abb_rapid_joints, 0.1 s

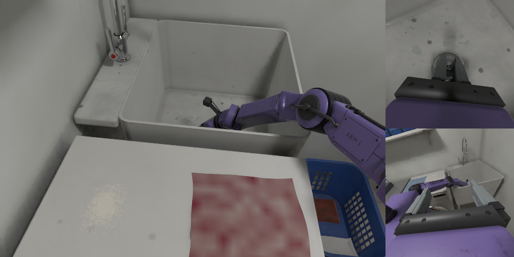R joints 110 69 115 123 139 53 -39, 345 -63 1212, 8 98 -18, 100 -8 -2, 94. L joints 84 20 -22 45 -18 -3 -123, 622 624 582, 46 50 -73, 73 -68 -1, 20. Torso joints 597. Camera -191 597 1396, 70 6 -71, 11 -99 3
T_ROB_R: MoveAbsJ [110.0,69.5,114.7,123.0,138.5,53.5,-38.7], vmax, fine, tool0;
T_ROB_R: g_MoveTo 94.0;
T_ROB_L: MoveAbsJ [83.8,19.9,-22.1,44.8,-18.0,-3.3,-123.0], vmax, fine, tool0;
T_ROB_L: g_MoveTo 19.6;
Set_torso [596.6];

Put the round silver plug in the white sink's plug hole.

T_ROB_R: MoveAbsJ [110.0,69.4,114.6,122.9,138.5,53.5,-38.6], vmax, fine, tool0;
T_ROB_L: MoveAbsJ [83.7,20.0,-21.8,44.6,-18.0,-3.4,-123.1], vmax, fine, tool0;
T_ROB_L: g_MoveTo 0.0;
